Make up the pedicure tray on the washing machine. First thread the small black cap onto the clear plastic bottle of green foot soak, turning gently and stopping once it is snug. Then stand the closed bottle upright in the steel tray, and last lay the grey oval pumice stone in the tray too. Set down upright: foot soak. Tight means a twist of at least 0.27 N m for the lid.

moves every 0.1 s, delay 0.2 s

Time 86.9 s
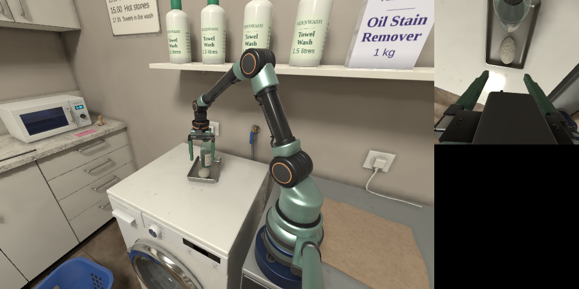C527 R487600417499600501600501491080

R499485476500495500500
R499489482500497500500
R499493487499498499500
R499496493499498499500
hold
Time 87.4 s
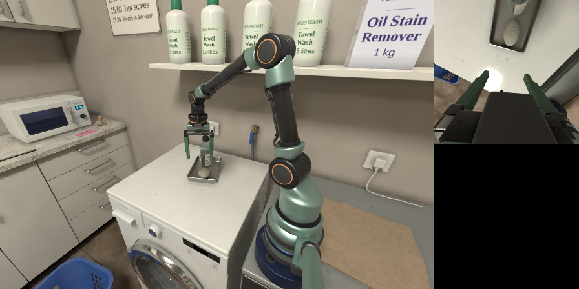C527 R486590403499600501600501500080

R500500500500500500500
hold
hold
hold
hold
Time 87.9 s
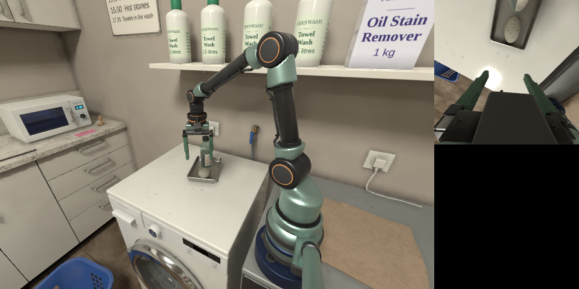C527 R486589402500600500600500502080

hold
hold
hold
hold
hold
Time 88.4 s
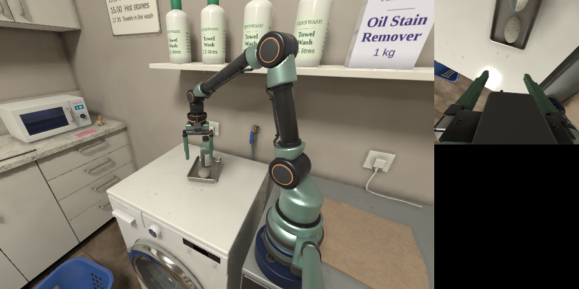C527 R486589402500600500600500502080

done
